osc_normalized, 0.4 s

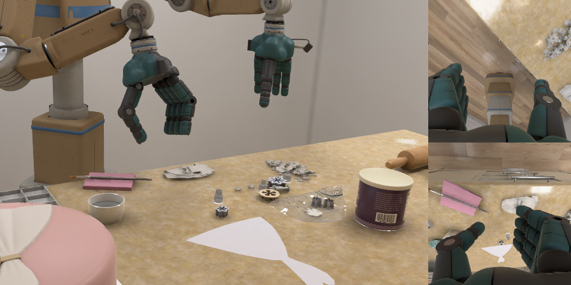R 456 -413 126, 25 -12 -96, 69 71 9, 69, tips 0 -48 180, 43 46 184, 14 46 184, -14 46 184, -43 46 184. L 666 -7 155, -1 0 -100, 0 -100 0, 156, tips 0 97 180, 43 -93 183, 14 -93 183, -14 -93 183, -43 -93 183. Camera 815 -1514 456, -19 94 -30, 97 22 6

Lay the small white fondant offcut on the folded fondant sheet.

[-0.216, -0.105, 0.204, -0.092, -0.157, 0.007, 0.11, 0.000, 0.000, 0.000, 0.000, 0.000, 0.000, 0.000, 0.000, 0.000, 0.000, 0.000, 0.000, 0.000, 0.000, 0.000, -0.005, 0.000, 0.001, 0.000, 0.000, 0.000, -1.00, 0.000, 0.000, 0.000, 0.000, 0.000, 0.000, 0.000, 0.000, 0.000, 0.000, 0.000, 0.000, 0.000, 0.000, 0.000]
